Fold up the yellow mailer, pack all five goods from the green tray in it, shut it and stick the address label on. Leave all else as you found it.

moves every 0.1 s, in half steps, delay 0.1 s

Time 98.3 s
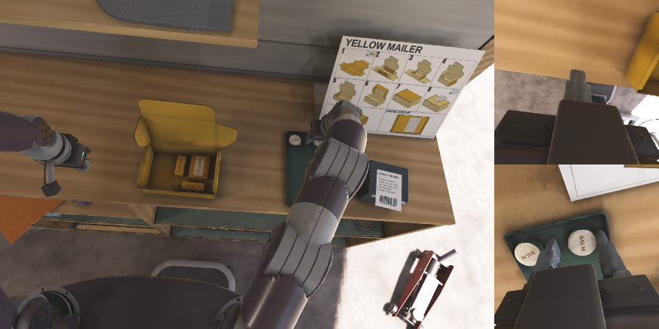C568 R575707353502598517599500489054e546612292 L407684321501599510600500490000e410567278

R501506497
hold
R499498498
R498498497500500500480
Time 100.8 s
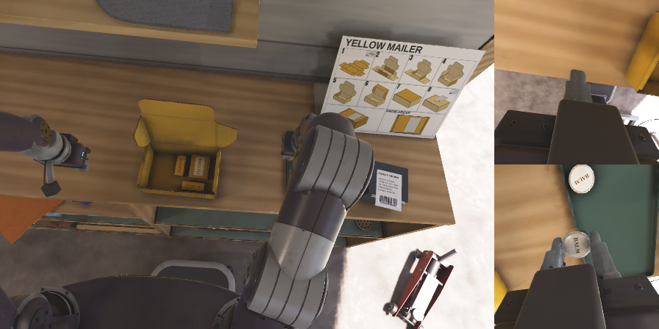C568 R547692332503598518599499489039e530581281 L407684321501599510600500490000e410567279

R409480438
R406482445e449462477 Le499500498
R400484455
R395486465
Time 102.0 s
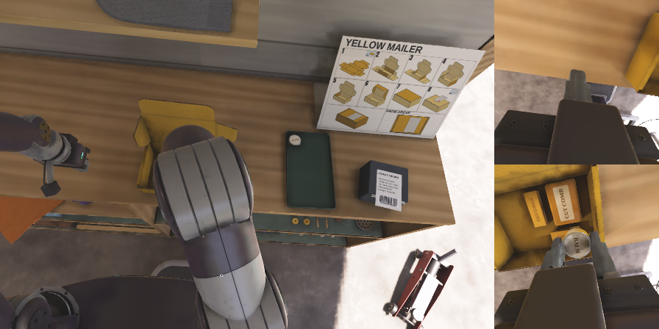C568 R479686317503598517599499489039e491571272 L407684321501599510600500490000e410567278

R397512504
R412530504
R445556503
R480574498
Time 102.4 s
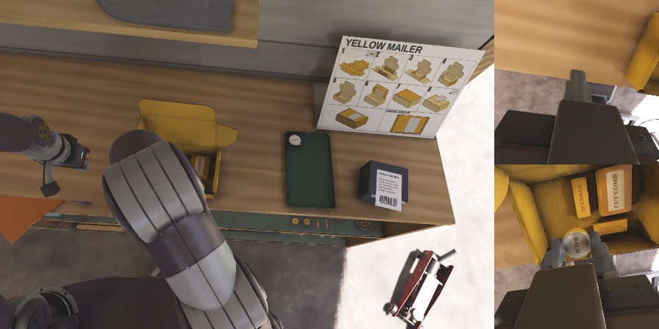C568 R457690319503599517599499489039e478578273 L407684321501599510600500490000e410567278

R498568497
R502556496
R502542496
R502532496500500500514
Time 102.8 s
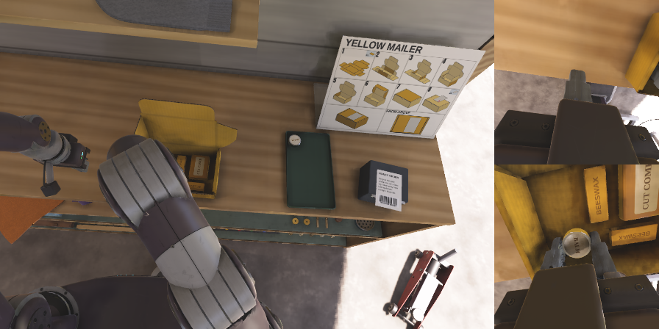C568 R455704319502599517599500489039e473588279 L407684321501599510600500490000e410567278

R501518497500500500507
hold
hold
hold
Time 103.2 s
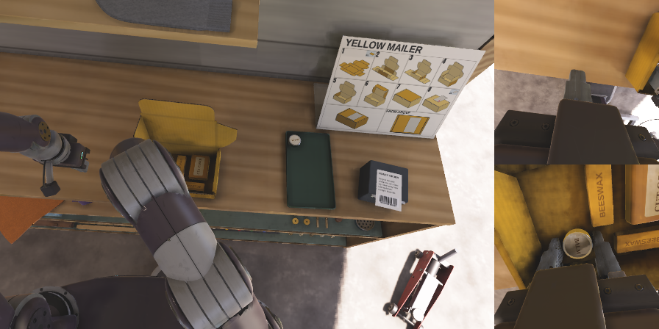C568 R455709319502599517599500489046e472592280 L407684321501599510600500490000e410567278

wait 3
R503500498
hold
R503498498
hold
hold
R502454496
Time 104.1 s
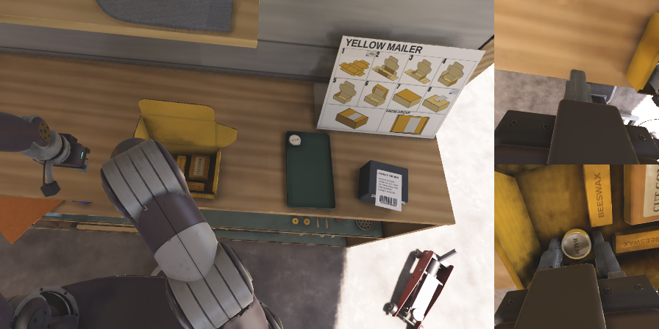C568 R455709319502599517599500489046e472592280 L407684321501599510600500490000e410567278

R503412493
R512400493
R528414492500500500500
R558446495
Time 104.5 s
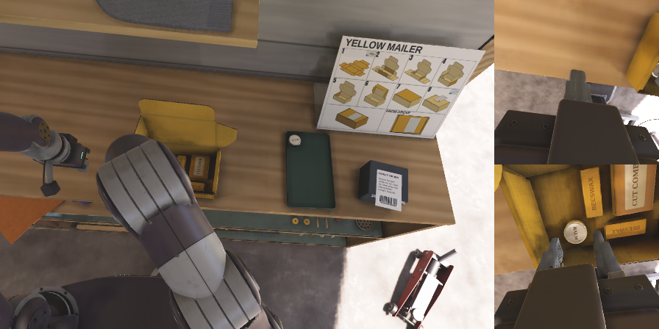C568 R456695318502598517599500489046e476580274 L407684321501599510600500490000e410567278

R590480497
R604496498
R603498496
R605496495
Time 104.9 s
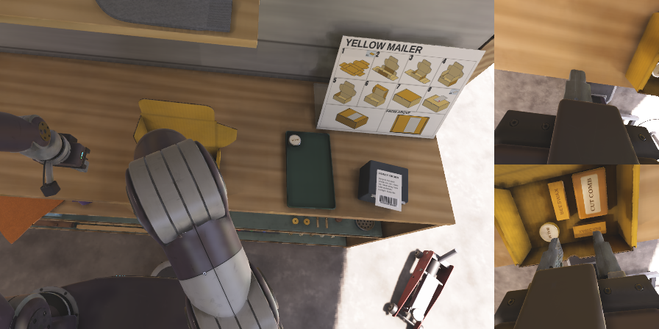C568 R473688317501599517599500490046e488573272 L407684321501599510600500490000e410567278

R607496496
R606496497
R604494498
R602496502
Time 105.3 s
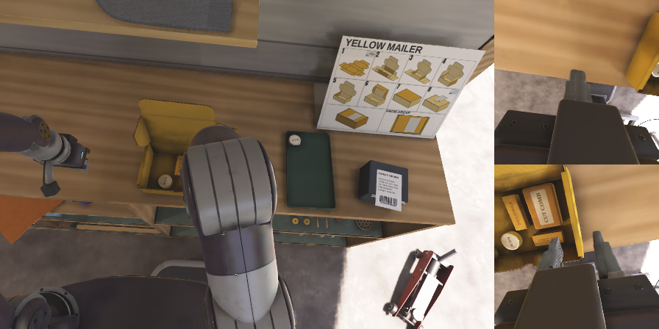C568 R496687316501599517599501490046e501570272 L407684321501599510600500490000e410567278

R601500509501500497505
R602504525
R598508539
R591512550
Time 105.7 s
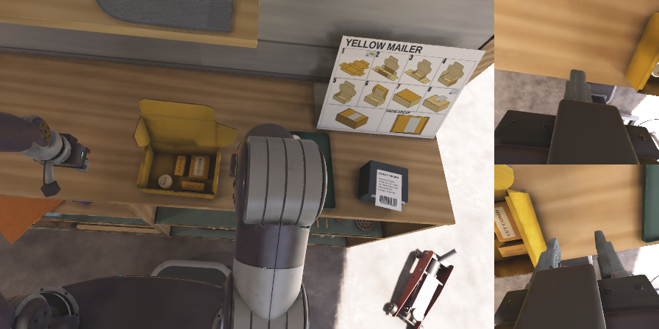C568 R517688318501599517599500490051e513571274 L407684321501599510600500490000e410567278

R585514559
R578516567
R574518572502502499505
R570518577
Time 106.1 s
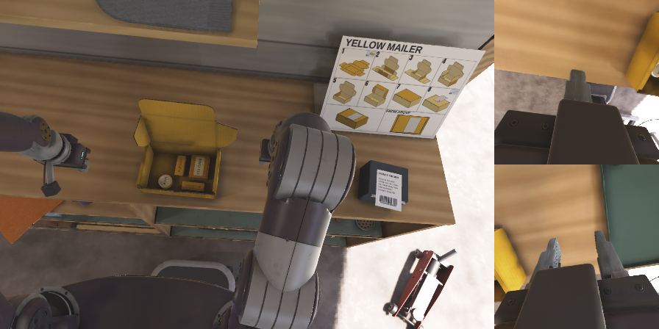C568 R536691330501599517599500490051e524579281 L407684321501599510600500490000e410567278

R567518576
R568518573
R564516567
R541508541
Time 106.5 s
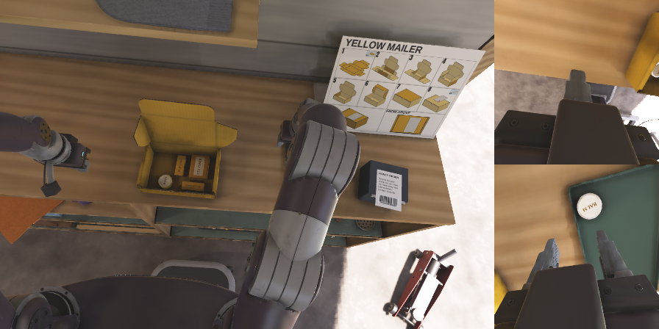C568 R551696347501599516599501489056e533592289 L407684321501599510600500490000e410567278

hold
R503496501503500498503
hold
hold
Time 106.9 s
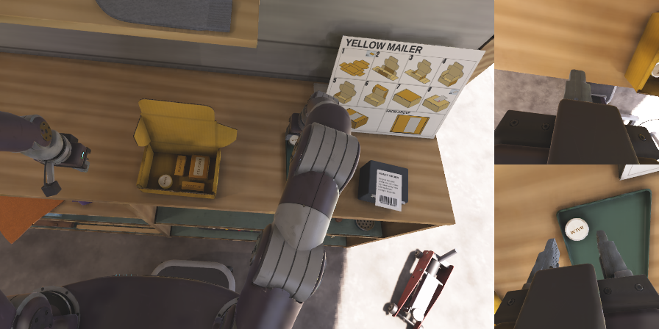C568 R556697352502598517599500489056e535597291 L407684321501599510600500490000e410567278

R500498500500500500495
hold
R499498498
hold
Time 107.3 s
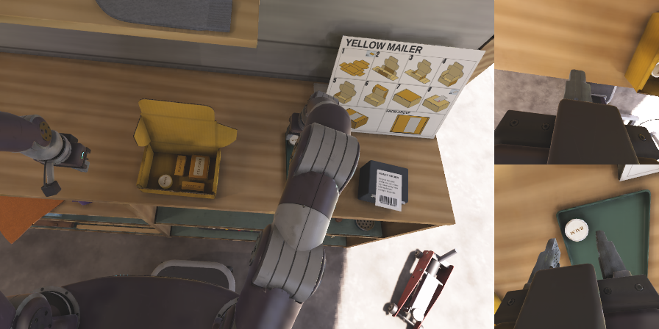C568 R556697352502598517599500489054e535597291 L407684321501599510600500490000e410567278

hold
hold
R499498498
R497498499
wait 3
R502524503
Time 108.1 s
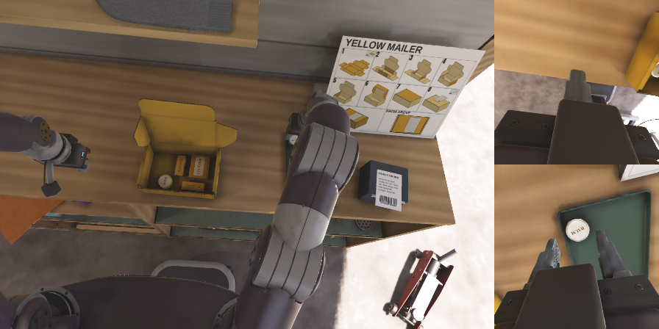C568 R556697352502598517599500489054e535597291 L407684321501599510600500490000e410567278

R502548508
R502546508
R502530503
R500512500
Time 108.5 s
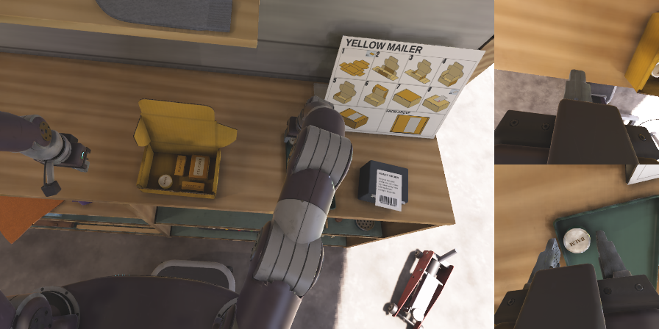C568 R557706354502599517599500489054e536604294 L407684321501599510600500490000e410567278

R501500497
R508496498
R518496499
R521498499
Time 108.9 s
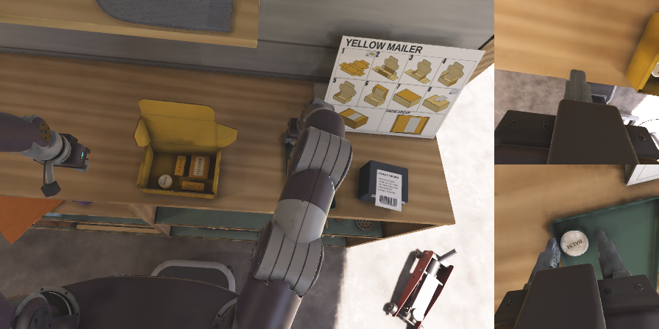C568 R558706354502598517599500489054e537605294 L407684321501599510600500490000e410567278

R519500496
R511504495
R503508498
R499506498
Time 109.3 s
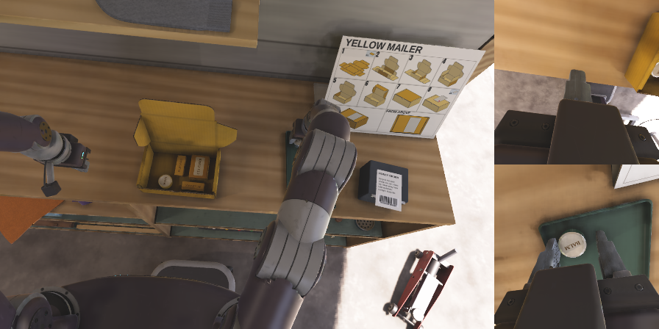C568 R562708354502598517599500489054e539607294 L407684321501599510600500490000e410567278

hold
hold
R499498498500500500481
hold
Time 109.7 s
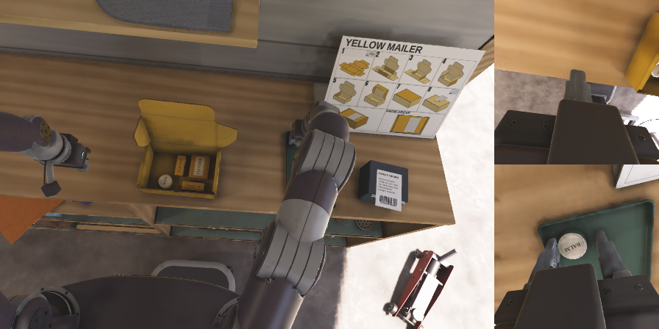C568 R562708354502598517599500489051e539607294 L407684321501599510600500490000e410567278

hold
hold
R499498498500500500495
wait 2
R495464491
R486432481
R460432461
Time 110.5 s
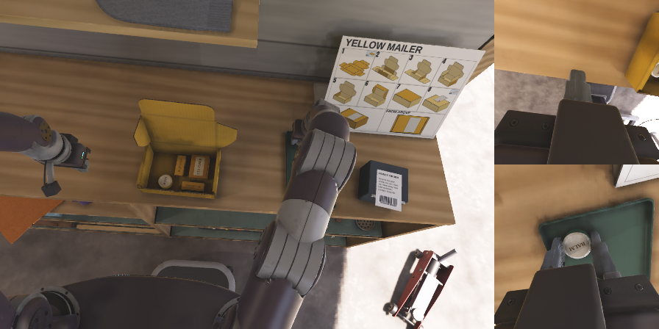C568 R561706353502598517599500489039e539605293 L407684321501599510600500490000e410567278

R434452444
R419466437
R414472435
R415474437
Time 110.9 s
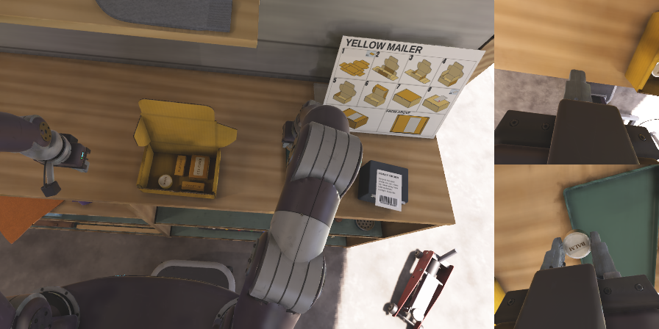C568 R546694341503598518599500489039e528585285 L407684321501599510600500490000e410567278

R415474437
R412474443
R404474450e446458477 Le499500498
R397480462
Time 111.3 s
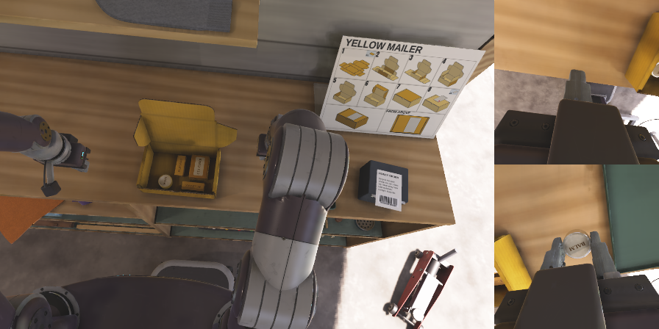C568 R530689331503598518599499489039e520577279 L407684321501599510600500490000e410567278

R395488473
R391494489
R391498501
R389500506
